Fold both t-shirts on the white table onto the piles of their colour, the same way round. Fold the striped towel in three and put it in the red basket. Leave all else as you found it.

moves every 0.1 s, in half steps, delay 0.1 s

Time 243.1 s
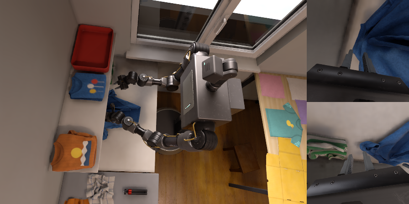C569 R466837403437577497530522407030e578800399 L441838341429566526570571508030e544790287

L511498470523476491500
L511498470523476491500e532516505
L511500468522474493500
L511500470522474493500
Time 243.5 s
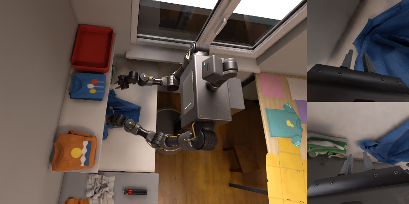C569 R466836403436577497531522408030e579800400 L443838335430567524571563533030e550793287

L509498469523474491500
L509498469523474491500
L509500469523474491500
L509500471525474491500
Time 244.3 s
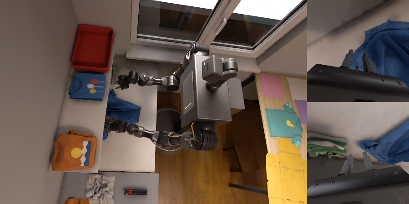C569 R466836403436577497531522408030e579800400 L447838322430569520556534576030e560796291

L506498483522476493500
L502500490513486495500
hold
L500500500
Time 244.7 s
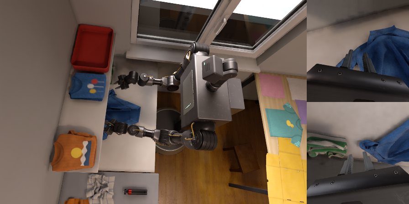C569 R466836403436577497531522407030e579800400 L448838319431570519546522586030e563797295

hold
R498500500500500500508 L500500498500498500503
R494502499 L501502486503492497500
R491506496498502498500 L500506471506484491500
R487510493499504496500 L499508457508480490500
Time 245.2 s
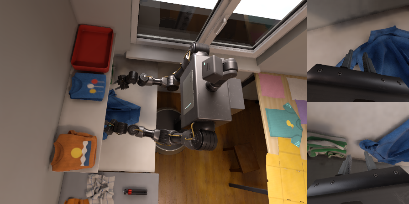C569 R466836403436577497531522407038e578800400 L448838318431570518544520587033e562797295

R483512492499504496500 L500510453509480488500
R483514492 L500510453509482488500
R485514493498502498500 L500510455508482490500
R489514493499504496500 L501512461508482490500
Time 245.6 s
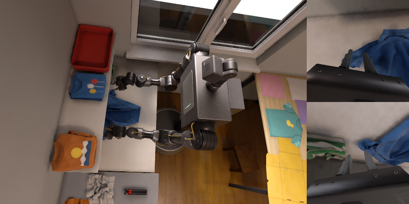C569 R462839401438579498529520407038e574799399 L448840309435575513532511594033e561796295

R491516494499504496500 L501516469508482490500
R493522494498502498500 L500520480506484491500
R495526497 L499526487503488495500
R497530497498502498500 L498532491503492497500
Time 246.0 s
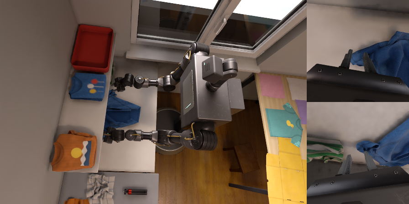C569 R460843400440580498528519406038e571798398 L448844302439579510521503598033e559795295

R497532497 L496536491503492497500
R497530495e493498505 L495534493503492497500
R498526498 L497528493503492497500
R500514500498500500500 L498516498
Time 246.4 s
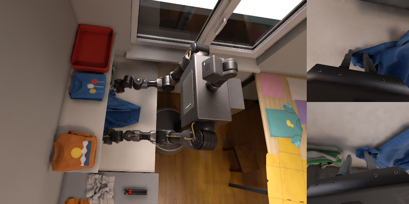C569 R459850399441581498527518405038e569798398 L447851300441580508515501599033e557794295

hold
hold
hold
hold
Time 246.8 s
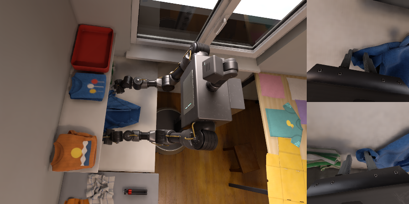C569 R460851399441581498527517405038e569798398 L447853300441581508512500599033e556794295

hold
R500502498502500500485 L502504502500500498490
R501502496 L501504504
R501502496
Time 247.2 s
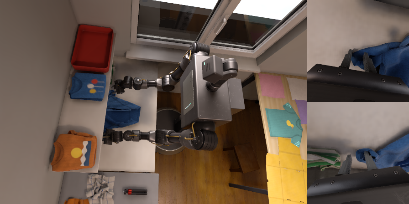C569 R460851399441581498527518405038e569798398 L447853300442581508512499599033e556794295

L502504502
R498500500 L502504500500500500497
hold
hold
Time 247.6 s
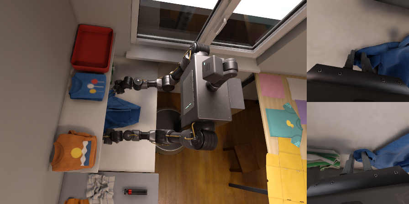C569 R460852398441581498527518405023e569798398 L447853300441581508512499599021e556794295

hold
R500500498500500500490 L502504502498502500490
R501502496500500500490 L503504505
R501502496500500498490 L501504504
R500500498500500498497 L502504502500500498500
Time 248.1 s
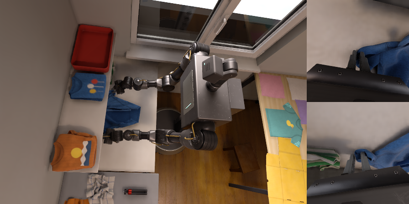C569 R460852398441581498527518405013e569798398 L447853301441581508513500599011e556794295

hold
hold
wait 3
R500502498500500500495 L501504504500500500495
R501502496500500500495 L503504507500500500495
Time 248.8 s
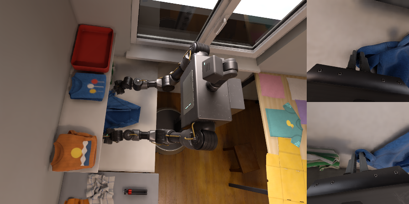C569 R460852398442581498527518405010e569798398 L447853301442581508512500599011e556794295

R501502496500500500495 L503504505500500498495
L502504502500500498495
L500504500
hold
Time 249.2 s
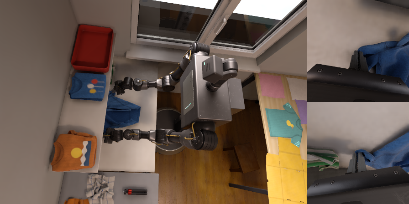C569 R460852397442581498527518405005e569798397 L447853302442581508512499599004e556794296

R500500500500500500490
L500504500498502500490
hold
L500504498500500500500
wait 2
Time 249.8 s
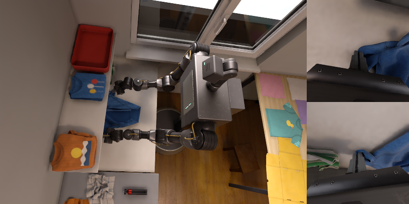C569 R460852397441581498527518405004e569798397 L447853302441581508512499599003e556794296

R506492501499500506500 L512492494499500504500
R511482505498498510500 L523482489500502508500e541518483
R519472508499496512500 L530470486501502513500e553522481
R523468509499496512500 L534464485503502513500
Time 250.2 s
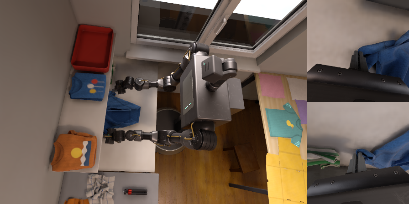C569 R461849398438578497527518405004e572798397 L450850300438578508513500599003e560796294

R524468510499496514500 L536462488503502513500
R523466509499498514500 L536462488501502513500
R525462508499498514500e545506502 L538460488501500515500
R527458506498500516500e547506502 L538458488502498517500
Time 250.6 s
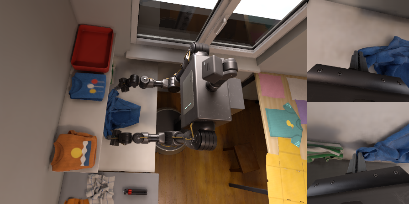C569 R467842400431572495527520406004e581800397 L458842298431572510514500599003e572799293

R530454505500500518500e551504499 L541452489502498517500
R532450503498500518500 L543448489502500517500
R534446504498500516500 L543446489502500517500
R536444504498500516500 L545446490502500517500
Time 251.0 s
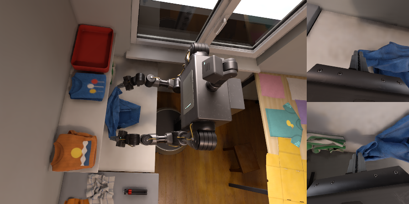C569 R473832401422563494525523406004e592801397 L467831295423563511513500599003e585801294

R538444504500500518500 L545444490502500519500
R538444504500500518500e552498504 L545444492502498519500
R536442502498502516500e550496505 L544444494502498517500
R536444502498500516500e549494503 L542444495502500517500
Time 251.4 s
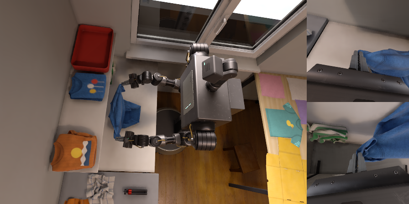C569 R482819401415552494522525406004e604801396 L477819293415552511512500599003e599801294

R537442500498500520500e552492504 L542442495502500519500
R539438499497500522500e556492506 L542440497503502521500
R543434499499498522500e556490506 L543436499503502523500
R545432500499498524500e558488505 L546432498503502523500
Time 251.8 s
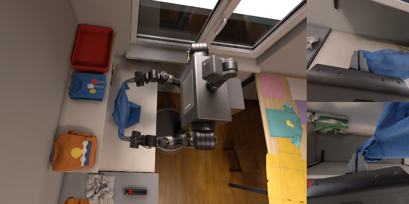C569 R490806401408540493518527405004e615799397 L486806292409540512513499599003e611799292

R543434499499500524500e556484506 L546432498503500523500
R543434499497500522500e556482506 L544432498503500523500
R541436499497498522500 L539436499503500523500
R539440499499498524500 L535440500503502523500
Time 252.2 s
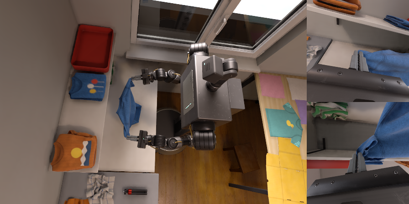C569 R500792401403524492515528405004e627796398 L496792292404524513514500599003e623796291

R533448499499500524500 L531448499503502523500
R527456498499500522500 L527458498503502521500
R515474499499500514500 L517476498501500513500
hold
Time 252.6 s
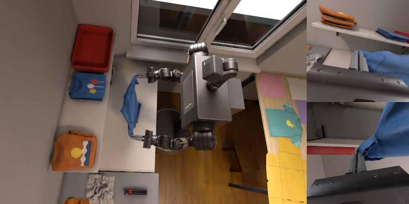C569 R507781401401508491511529405004e636792399 L503781292401508515515499599003e632792289

L498500502
hold
hold
hold
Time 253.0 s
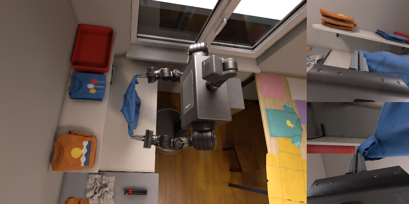C569 R506781401401507491511529405004e637792400 L503781292401508515515500599003e632792289

L500500498
R500500500 L500500498
hold
hold
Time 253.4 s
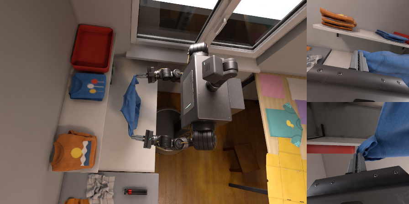C569 R507781401401507491511529405004e637792400 L503781292401508515515500599003e633792289

hold
hold
hold
R500498500 L500498500
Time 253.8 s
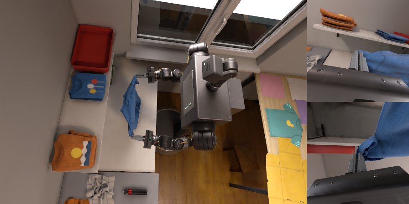C569 R507781401401507491511529405004e637792399 L503781292401508515515500599003e633792289

R500488500e500488500 L500488500e500488500
R500472500e500472500 L500472500e500472500
R500458500e498460498 L500458500500500502500e500460500
R500448500e498458500 L500448500e498458500
